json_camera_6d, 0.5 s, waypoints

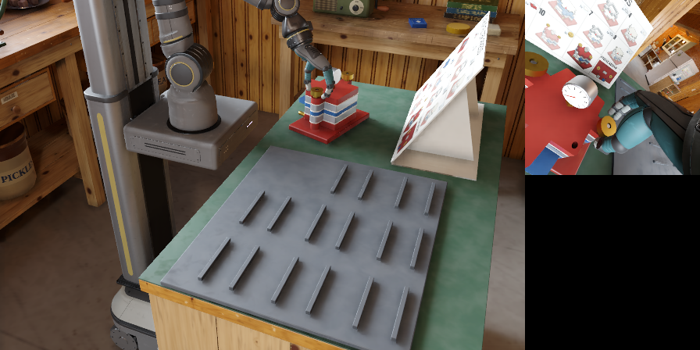R 137 -211 1292, 1 84 55, 69 39 -61, 44, tips 13 11 104, 18 67 106, 4 67 105. Base. Camera 657, -1 -84 -55
{"arm": {"position": [0.137, -0.211, 1.292], "rotation": [0.723, -0.383, 0.575, 0.691, 0.393, -0.608], "gripper": 0.044, "thumb": [0.013, 0.011, 0.104], "index": [0.018, 0.067, 0.106], "middle": [0.004, 0.067, 0.105]}, "base": [0.000, 0.000, 0.000]}

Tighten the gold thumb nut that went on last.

{"arm": {"position": [0.137, -0.211, 1.292], "rotation": [0.767, -0.357, 0.533, 0.641, 0.416, -0.645], "gripper": 0.044, "thumb": [0.013, 0.011, 0.104], "index": [0.018, 0.067, 0.106], "middle": [0.004, 0.067, 0.105]}, "base": [0.000, 0.000, 0.000]}
